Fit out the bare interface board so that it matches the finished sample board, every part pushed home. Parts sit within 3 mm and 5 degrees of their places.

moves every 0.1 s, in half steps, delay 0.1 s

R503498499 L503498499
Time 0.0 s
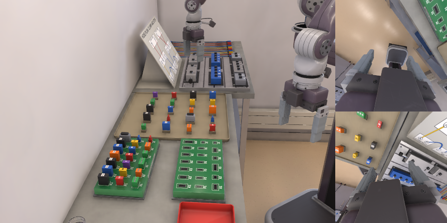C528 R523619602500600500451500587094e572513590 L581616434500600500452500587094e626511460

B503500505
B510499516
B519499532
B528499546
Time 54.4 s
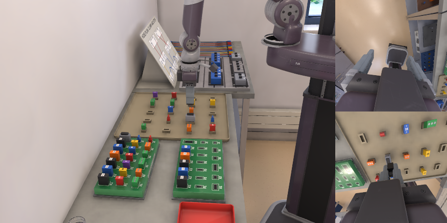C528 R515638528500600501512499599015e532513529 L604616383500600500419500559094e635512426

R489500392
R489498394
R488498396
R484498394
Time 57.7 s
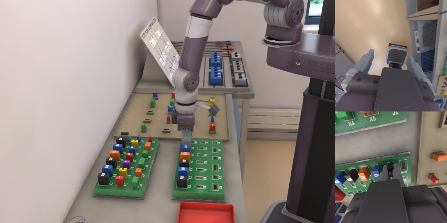C528 R509651476500600500512500599029e534531493 L605616383500600500419500559094e635512426

hold
R502492501
R502468501
R503446508
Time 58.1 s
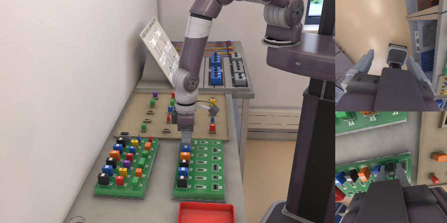C528 R509650476500600500512500599030e535529493 L604616383500600500419500559094e635512426

R507450538
R512464571
R512482595
R512496609
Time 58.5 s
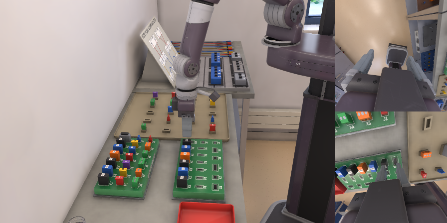C528 R511641486500600500512500599030e535519502 L605616383500600500419500559094e635512426

R514500614e477484566 Le498504499
R519500614
R517504613
R515510608
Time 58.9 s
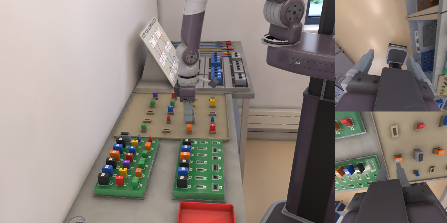C528 R513641510500600500512500599030e531517518 L604616383500600500419500559094e635512426

R513520589
R511528568
R507524538
R504516515
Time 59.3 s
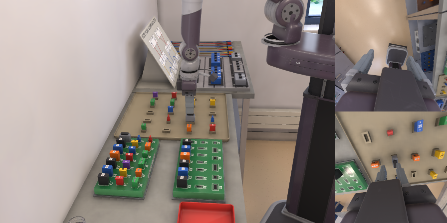C528 R515645526500600500512500599030e528520528 L605615384500600500419500559094e635512426

R503508503
hold
hold
hold
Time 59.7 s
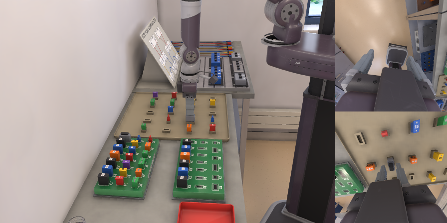C528 R515648528500600500512500599030e527522529 L604616383500600500419500559094e635512426

hold
R502514501
R502530501
R504532502e478530499 Le500504500
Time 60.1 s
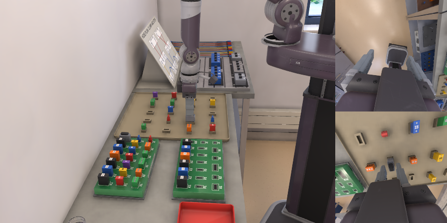C528 R515649528500600500512500599030e526523529 L604616383500600500419500559094e635512426

R503524499e478522499 Le500506500
R503512499e488512497 Le500504500
Re496504498 Le500504500
hold
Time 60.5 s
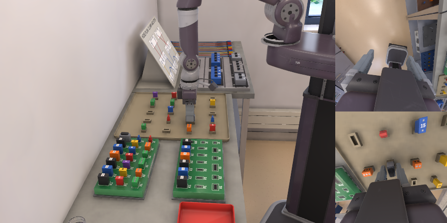C528 R515655528500600500512500599030e523528529 L604616383500600500419500559094e635512426

hold
R502498501500500500470
hold
hold
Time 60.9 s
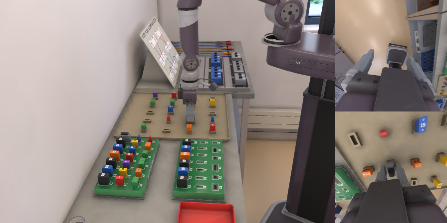C528 R515655528500600500512500599017e523528529 L604616383500600500419500559094e635513426

hold
R502494501
R502478501
R503460499e524464500 Le498500499
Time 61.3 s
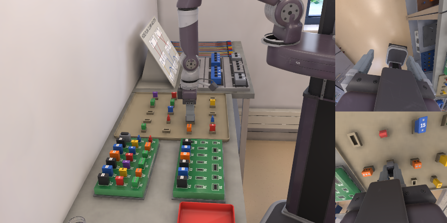C528 R515655528500600500512500599017e523528529 L604616383500600500419500559094e635513426

R503440493e536448494
R503428479
R497440448
R493462418
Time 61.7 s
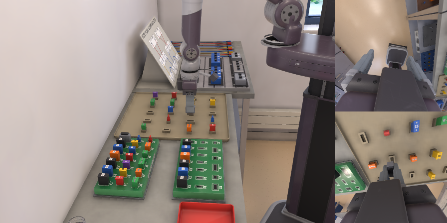C528 R515643526500600500512500599017e529517528 L604616383500600500419500559094e635513426

R491482404500498500500
R491492399
R494496396
R494500396
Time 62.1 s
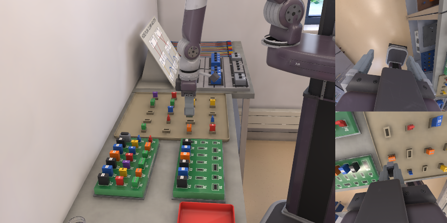C528 R513638504500600501511499599017e535515509 L604616383500600500419500559094e635513426

R494514407
R494528425
R495534454
R498532479
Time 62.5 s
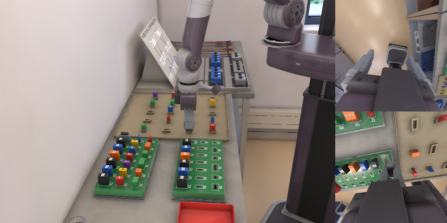C528 R512642486500600501511499599017e535521499 L605616383500600500419500559094e635512426

R502524495
R502512501
R502504501
hold
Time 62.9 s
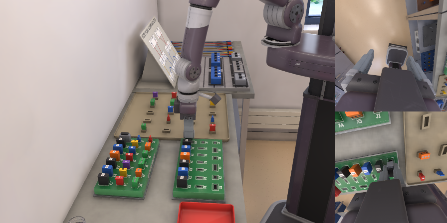C528 R511647484500600500511500599017e534524498 L604616383500600500419500559094e635512426

hold
hold
R502502501
R503506503
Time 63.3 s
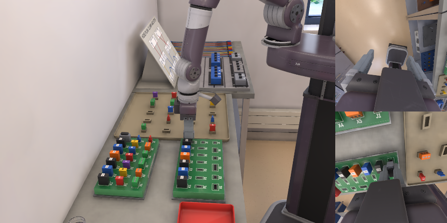C528 R512647484500600500511500599017e534525498 L604616383500600500419500559094e635513426

R503512503
R503518503
R504522502
R504522502
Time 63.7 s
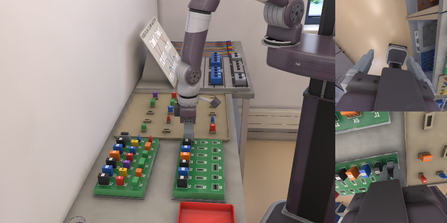C528 R512651485500600500511500599017e533528497 L605616383500600500419500559094e635512426

R504518502
hold
R504506502
R504498502
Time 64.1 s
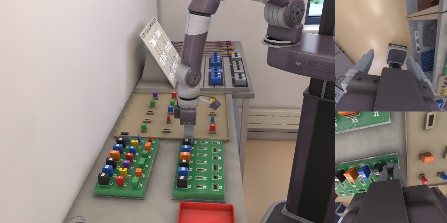C528 R511651485500600500511500599017e533529497 L605616383500600500419500559094e635513426

hold
hold
hold
hold
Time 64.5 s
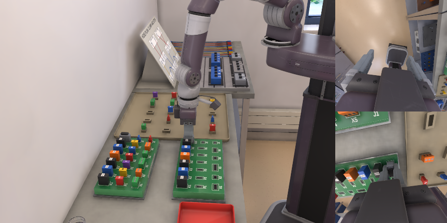C528 R511651485500600500511500599017e533528497 L604616383500600500419500559094e635513426

R504498502500500500514
R504498502500500500509
hold
hold
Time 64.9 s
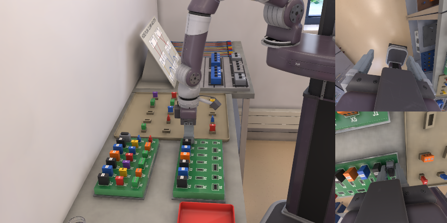C528 R512651485500600500511500599026e533528497 L605616383500600500419500559094e635512426

R500492500
R500468500
R505444504
R522448523
